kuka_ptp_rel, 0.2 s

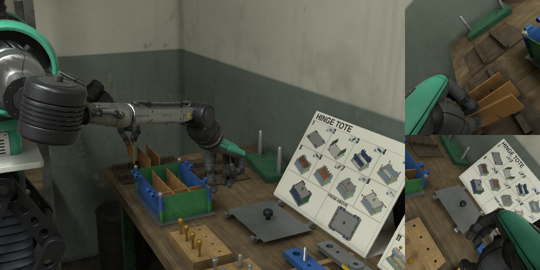R joints 47 87 -60 115 79 -41 4, 436 -329 203, 0 0 -100, 90 43 0, 31, tips 15 24 124, 24 70 125, 6 70 125, -10 40 66, -22 39 60. L joints 30 85 -62 123 26 -42 67, 403 319 116, 5 0 -100, -100 0 -5, 0, tips 14 -38 124, 23 -49 125, 6 -52 125, -10 -40 60, -21 -40 54. Torso joints 419. Base. Camera -40 -1276 664, 39 87 -31, 91 -41 0

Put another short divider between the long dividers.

R: PTP_REL {A1 0.04, A2 -0.16, A3 0.02, A4 -0.09, A5 -0.09, A6 -0.14, A7 0.05}
R: GRIP(31.2)
L: PTP_REL {A1 2.73, A2 1.99, A3 2.66, A4 3.59, A5 7.39, A6 -1.92, A7 -6.13}
L: SET_ring({ring_x 0.1, ring_y -1.0, ring_z -1.5})
L: SET_little({little_x -0.1, little_y -0.1, little_z -0.9})
